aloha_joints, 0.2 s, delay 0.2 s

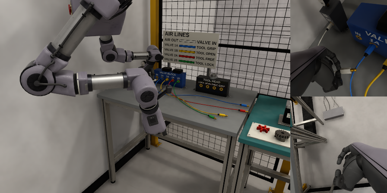R joints -50 -2 138 16 -73 93, 183 -188 122, 28 79 -55, 11 -59 -80, 5, tips 15 32 109, 22 61 109, 5 43 74, -11 40 66, -27 37 60. L joints 2 27 83 15 -95 111, 377 492 52, 10 -37 -92, 40 -83 38, 0, tips 14 -39 108, 21 -53 110, 5 -45 62, -12 -43 56, -28 -40 51. Torso joints 608. Base. Camera -77 -891 559, 26 88 -39, 96 -29 -2
[0.039, 0.475, 1.455, 0.264, -1.658, 1.932, 0.00, 0.014, -0.039, 0.108, 0.021, -0.053, 0.110, 0.005, -0.045, 0.062, -0.012, -0.043, 0.056, -0.028, -0.040, 0.051, -0.868, -0.042, 2.414, 0.271, -1.266, 1.620, 0.05, 0.015, 0.032, 0.109, 0.022, 0.061, 0.109, 0.005, 0.043, 0.074, -0.011, 0.040, 0.066, -0.027, 0.037, 0.060, 0.608, 0.000, 0.000, 0.000]

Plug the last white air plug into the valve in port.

[0.049, 0.480, 1.432, 0.273, -1.648, 1.954, 0.00, 0.016, -0.044, 0.106, 0.020, -0.047, 0.106, 0.005, -0.045, 0.064, -0.012, -0.043, 0.056, -0.027, -0.040, 0.051, -0.867, -0.042, 2.414, 0.270, -1.267, 1.619, 0.05, 0.016, 0.032, 0.109, 0.022, 0.061, 0.109, 0.005, 0.043, 0.074, -0.012, 0.041, 0.065, -0.027, 0.037, 0.060, 0.608, 0.000, 0.000, 0.000]
